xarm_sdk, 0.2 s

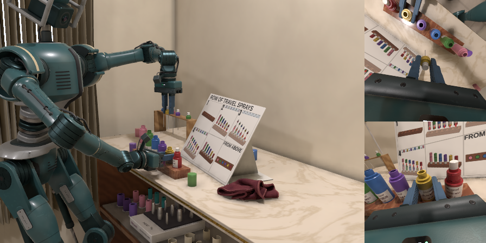R 476 96 62, 55 83 -8, 83 -55 1, 31. L 433 204 215, 1 -1 -100, -91 41 -1, 22. Base. Camera 956 -1338 497, -28 94 -20, 96 29 0
right.set_servo_cartesian([476.4, 95.5, 62.4, 175.5, -85.6, 61.0])
right.set_gripper_position(242)
left.set_servo_cartesian([432.7, 204.0, 214.5, -179.3, -0.3, -114.2])
left.set_gripper_position(172)
base.move(0.0, 0.0, 0.0)

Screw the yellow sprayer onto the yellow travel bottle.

right.set_servo_cartesian([476.1, 95.2, 62.0, 175.3, -85.5, 61.1])
right.set_gripper_position(0)
left.set_servo_cartesian([455.9, 138.4, 203.9, -179.5, -1.1, -98.4])
left.set_gripper_position(10)
base.move(0.1, -0.2, 0.0)
